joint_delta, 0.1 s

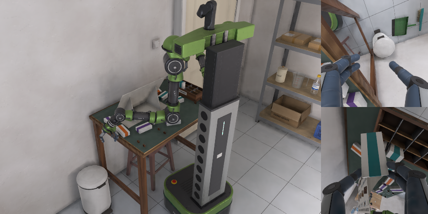R joints 18 16 107 -125 89 -31, 583 -222 1028, 8 45 -89, -78 -53 -34, 49, tips 0 -32 144, 12 33 146, -12 33 146. L joints 61 -5 106 -4 -55 -162, 309 596 829, 17 3 -98, 26 96 7, 65, tips 0 42 146, 12 -40 146, -12 -40 147. Torso joints 657. Base. Camera -1218 1221 2168, 68 -48 -55, -57 -82 0

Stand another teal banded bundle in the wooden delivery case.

R537569355515493638485t500527492i500476494m500476494 L501500500501500499501t500500500i500500500 B500500500
